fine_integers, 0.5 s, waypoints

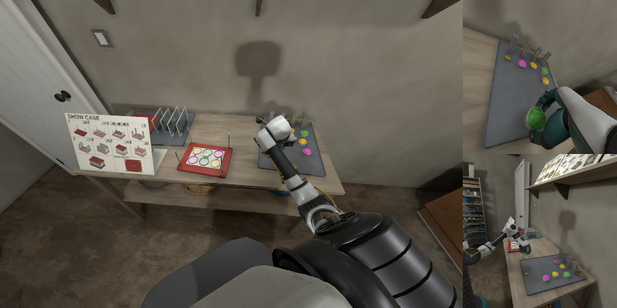R 435 -492 145, 0 -1 -100, 32 -95 1, 43, tips 15 17 124, 24 76 125, 6 74 125, -10 41 59, -22 40 54. Base. Camera 66 -41 691, 60 -30 -74, -45 -89 0
43460,-49231,14475,30903,5132,43,4291,1522,1715,12436,2386,7563,12526,633,7448,12507,-956,4089,5931,-2151,4032,5415,0,0,0

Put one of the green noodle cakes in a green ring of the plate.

54259,-35325,18208,28093,14101,-56,2794,1502,2310,12319,2308,7265,12439,630,7272,12455,-962,4102,5900,-2094,4007,5470,1,-6,-1
